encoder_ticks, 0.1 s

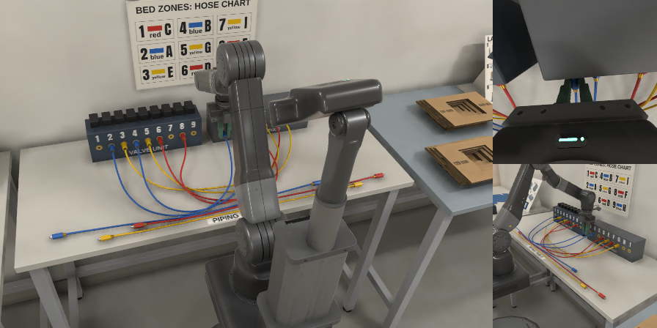R joints -1 39 78 0 62 1, 592 -59 64, 0 0 -100, 0 -100 0, 15. Torso joints 405. Base. Camera -611 331 1006, 71 -28 -65, -33 -94 6
2041,2496,2937,2050,2758,2056,15,405,0,0,2048

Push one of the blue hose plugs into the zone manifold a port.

2042,2498,2933,2050,2760,2056,0,405,0,0,2048
